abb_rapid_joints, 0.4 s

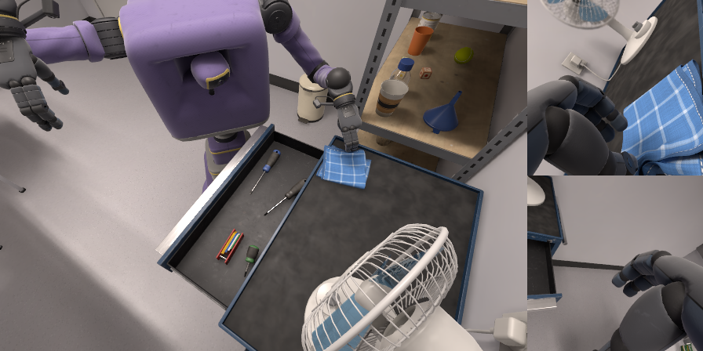R joints 122 59 -75 112 -92 98 -127, 438 -279 477, 0 0 -100, 100 0 0, 83, tips 17 -11 104, 26 92 107, 7 92 107. L joints -3 35 14 130 27 -65 1, 452 391 167, 39 18 -90, -92 17 -36, 24, tips 17 -21 106, 26 -60 107, 7 -60 107. Torso joints 409. Camera 903 47 772, -55 8 -83, 22 97 -6
T_ROB_R: MoveAbsJ [121.6,58.5,-75.4,112.2,-91.9,98.1,-127.0], vmax, fine, tool0;
T_ROB_R: g_MoveTo 82.6;
T_ROB_R: Set_thumb [16.7,-10.8,104.2];
T_ROB_R: Set_index [26.3,91.8,106.6];
T_ROB_R: Set_middle [7.2,91.8,106.6];
T_ROB_L: MoveAbsJ [-3.0,34.8,14.0,129.9,27.2,-65.1,0.5], vmax, fine, tool0;
T_ROB_L: g_MoveTo 23.7;
T_ROB_L: Set_thumb [16.8,-20.8,105.9];
T_ROB_L: Set_index [26.3,-60.0,106.6];
T_ROB_L: Set_middle [7.2,-60.0,106.6];
Set_torso [409.3];

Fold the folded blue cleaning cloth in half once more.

T_ROB_L: MoveAbsJ [-6.2,33.0,13.4,127.5,25.5,-58.9,-1.6], vmax, fine, tool0;
T_ROB_L: g_MoveTo 24.2;
T_ROB_L: Set_thumb [17.0,-20.9,105.9];
T_ROB_L: Set_index [26.3,-59.5,106.5];
T_ROB_L: Set_middle [7.2,-59.5,106.5];
